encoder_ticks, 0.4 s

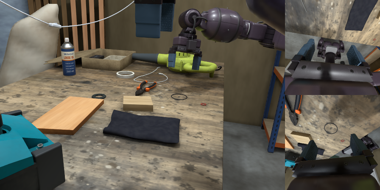R joints 34 89 17 108 -80 92 -98, 642 -441 114, 1 25 -97, -81 -57 -16, 94. L joints 148 65 -75 113 -66 97 -97, 632 70 301, 0 0 -100, 0 -100 0, 94. Torso joints 52. Camera 521 518 344, 27 -90 -35, -96 -29 2
2439,3062,2239,3276,1140,3092,928,94,3736,2783,1191,3331,1302,3154,943,94,52

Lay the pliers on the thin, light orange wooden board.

2600,3044,2056,3216,1111,3079,1017,94,3735,2783,1191,3332,1301,3152,942,94,53
